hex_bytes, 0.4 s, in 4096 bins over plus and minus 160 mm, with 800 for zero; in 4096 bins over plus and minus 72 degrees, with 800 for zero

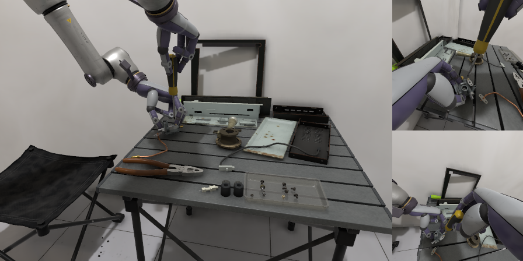R -59 123 669, -15 95 26, 65 -10 76, 15, tips 12 36 136, 24 69 138, 6 65 137, -11 28 71. L -82 296 710, 19 78 -60, -95 0 -31, 31, tips 16 -29 136, 24 -73 137, 5 -79 137, -11 -28 70. Camera 320, 0 40 91, 100 1 0

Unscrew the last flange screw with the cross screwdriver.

7EE7F77ED7287F9BA9FFF81080C800800800800800800800800800800800800800800800800DB08007F480080080C805800800800800800800
